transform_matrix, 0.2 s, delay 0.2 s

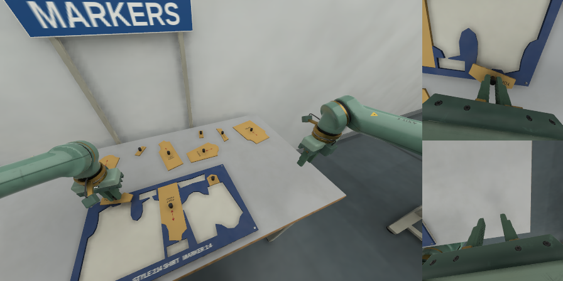R 508 -350 108, 0 0 -100, 40 -92 0, 34. L 393 337 48, 0 0 -100, -28 96 0, 12. Base. Camera 171 1 523, 73 1 -68, 1 -100 0
right matrix: 0.915 0.403 -0.002 0.508 0.403 -0.915 -0.001 -0.350 -0.002 0.000 -1.000 0.108; gripper: 0.034
left matrix: -0.960 -0.281 0.004 0.393 -0.281 0.960 0.002 0.337 -0.005 0.001 -1.000 0.048; gripper: 0.012
base: 0.000 0.000 0.000

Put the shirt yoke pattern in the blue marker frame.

right matrix: 0.915 0.403 -0.002 0.508 0.403 -0.915 -0.001 -0.350 -0.002 0.000 -1.000 0.107
left matrix: -0.881 -0.473 -0.003 0.367 -0.473 0.881 0.004 0.336 0.001 0.005 -1.000 0.044; gripper: 0.000
